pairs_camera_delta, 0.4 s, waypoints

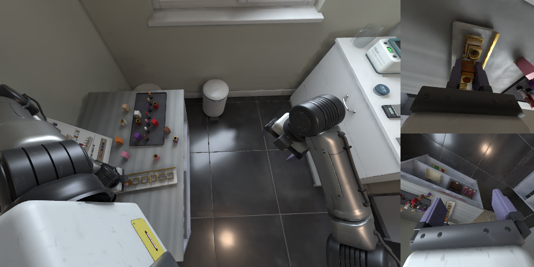R 241 31 504, 0 40 92, 65 70 -30, 94. L -360 229 768, 0 40 92, -16 -90 39, 24. Base. Camera 857, 0 -40 -92

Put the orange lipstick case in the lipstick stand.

R: position x=+0 y=+0 z=+0 | L: position x=+2 y=-3 z=+3 rotation rx=+0.1 ry=-0.1 rz=-0.2 grip=-10 | base forward=+0 left=+0 turn_left=+0.0
